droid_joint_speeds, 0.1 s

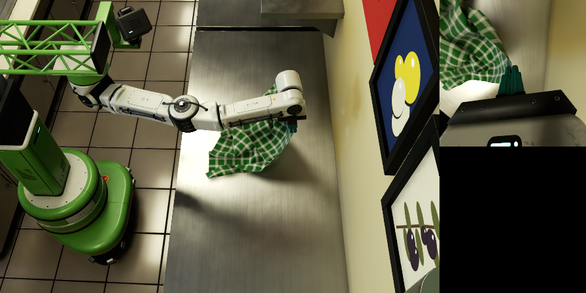R joints 28 98 -83 36 -93 92 -83, 1021 -72 1078, 15 -2 -99, 99 2 15, 2. Torso joints 385. Camera 871 -966 2339, -7 54 -84, 100 6 -5

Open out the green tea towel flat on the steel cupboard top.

[0.07, 0.05, 0.03, -0.15, -0.02, -0.10, 0.27, 0.96, 0.000]
